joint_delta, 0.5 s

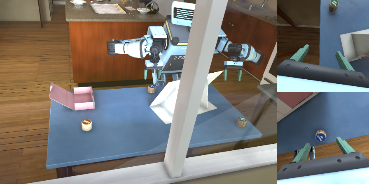R joints 105 82 -60 140 100 -101 58, 329 -340 126, -3 0 -100, -1 -100 0, 87. L joints 108 47 -60 130 71 -101 64, 480 185 161, 42 -8 -90, -18 -98 0, 90. Torso joints 329. Base. Camera 1657 -848 882, -81 26 -53, 25 96 8

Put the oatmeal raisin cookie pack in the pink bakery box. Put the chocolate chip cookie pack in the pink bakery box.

R461489473507468524514493 L512426466331439549405500 B500500500
